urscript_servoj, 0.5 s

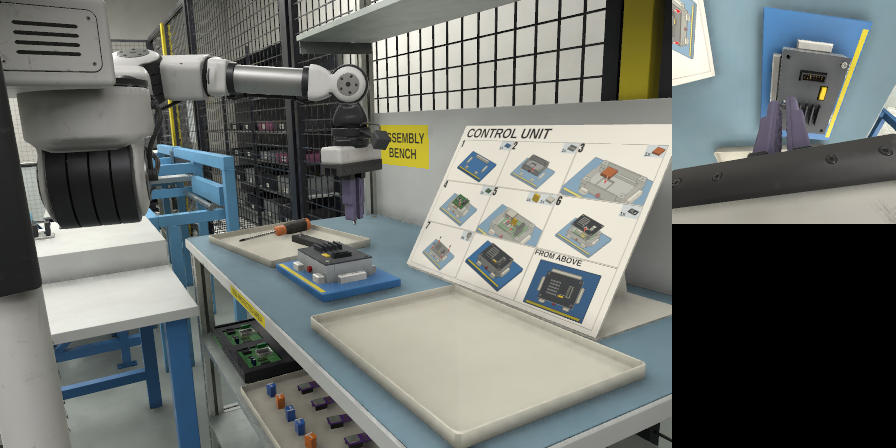R joints -65 112 88 112 70 84 -141, 687 51 974, 1 1 -100, -100 -7 -1, 7. Torso joints 609. Base. Camera 48 -628 1145, 65 74 -20, 75 -66 -5
servoj([-1.1304, 1.9497, 1.5350, 1.9533, 1.2148, 1.4656, -2.4547])
rq_move(238)
set_torso([0.609])
set_base([0.000, 0.000, 0.0000])

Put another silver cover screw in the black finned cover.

servoj([-1.0634, 1.9058, 1.5805, 2.0284, 1.2754, 1.4192, -2.8791])
rq_move(254)
